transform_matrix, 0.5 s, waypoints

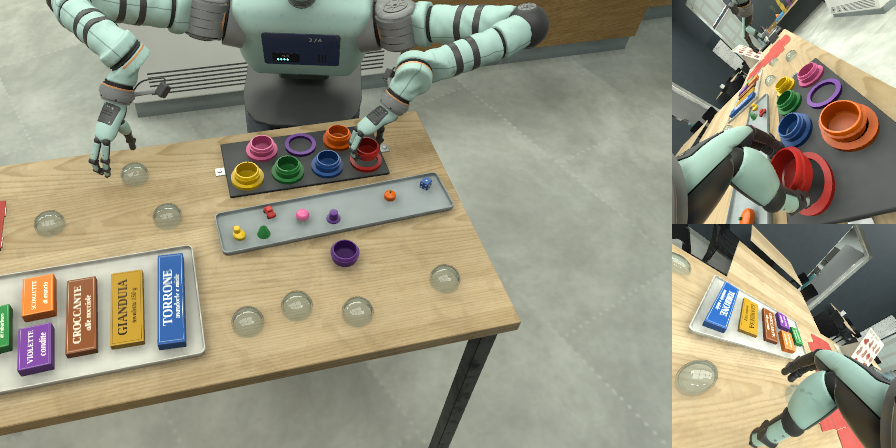R 595 -340 931, 0 0 -100, 90 -43 0, 71, tips 13 -3 105, 18 81 106, 4 81 105. L 454 158 847, 0 0 -100, -58 82 0, 46, tips 13 -9 105, 18 -68 106, 4 -67 105. Base. Camera 1514 69 1822, -65 2 -76, -1 100 3
right matrix: 0.426 0.905 0.000 0.595 0.905 -0.426 0.004 -0.340 0.004 -0.001 -1.000 0.931; gripper: 0.071; thumb: 0.013 -0.003 0.105; index: 0.018 0.081 0.106; middle: 0.004 0.081 0.105
left matrix: -0.817 -0.576 -0.002 0.454 -0.576 0.817 -0.001 0.158 0.002 0.000 -1.000 0.847; gripper: 0.046; thumb: 0.013 -0.009 0.105; index: 0.018 -0.068 0.106; middle: 0.004 -0.067 0.105
base: 0.000 0.000 0.000

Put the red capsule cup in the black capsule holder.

right matrix: 0.434 0.901 0.002 0.595 0.901 -0.434 0.003 -0.340 0.004 0.000 -1.000 0.931; thumb: 0.012 -0.003 0.105
left matrix: -0.813 -0.582 0.001 0.454 -0.582 0.813 -0.002 0.158 0.000 -0.002 -1.000 0.829; gripper: 0.032; thumb: 0.013 -0.016 0.105; index: 0.018 -0.063 0.105; middle: 0.003 -0.064 0.104
